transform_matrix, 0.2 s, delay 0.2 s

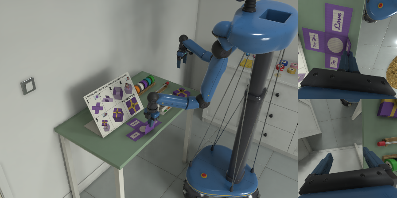R 571 -276 142, 0 0 -100, 0 100 0, 94. L 395 461 72, 8 -1 -100, -99 15 -8, 5. Base. Camera -446 1758 1356, 45 -68 -57, -83 -56 1
right matrix: -1.000 0.000 0.000 0.571 0.000 1.000 0.000 -0.276 0.000 0.000 -1.000 0.142; gripper: 0.094
left matrix: -0.151 -0.986 0.076 0.395 -0.989 0.151 -0.010 0.461 -0.002 -0.076 -0.997 0.072; gripper: 0.005
base: 0.000 0.000 0.000

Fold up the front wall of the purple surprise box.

right matrix: -1.000 0.000 0.000 0.572 0.000 1.000 0.000 -0.276 0.000 0.000 -1.000 0.142
left matrix: -0.150 -0.983 -0.107 0.408 -0.989 0.150 0.015 0.460 0.001 0.108 -0.994 0.072; gripper: 0.000
